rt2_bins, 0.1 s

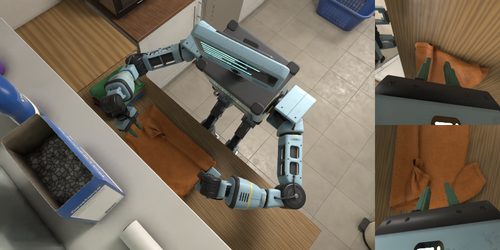R 527 -214 995, -8 47 -88, 95 31 8, 35. L 454 160 979, -27 -27 -93, 96 0 -28, 33. Base. Camera 696 253 2134, -29 -26 -92, -69 72 2

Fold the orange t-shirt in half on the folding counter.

0 134 128 129 124 116 155 175 134 126 129 132 124 127 172 128 128 128
